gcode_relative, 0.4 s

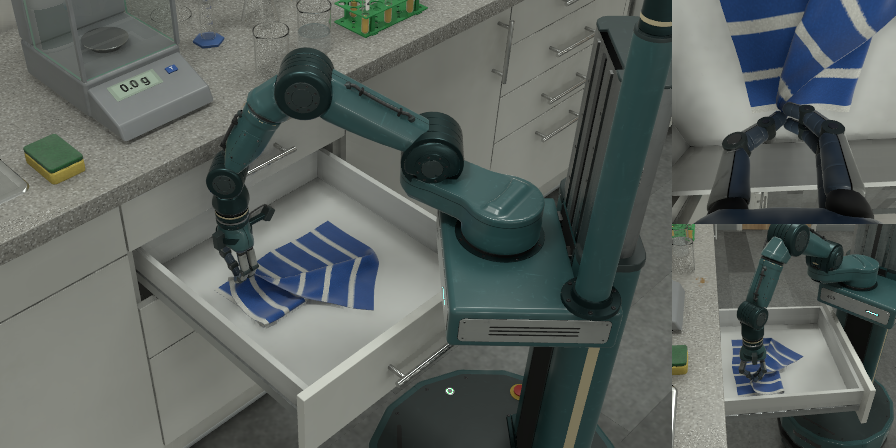R 512 -96 675, -2 2 -100, -72 69 3, 0, tips 0 -5 120, 10 6 121, -10 5 122. Camera 307 1174 1853, 2 -77 -64, -100 -2 0

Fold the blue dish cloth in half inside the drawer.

G91 G1 X17.5 Y-14.8 Z-31.0 A0.0 B0.3 C0.0 S0.0
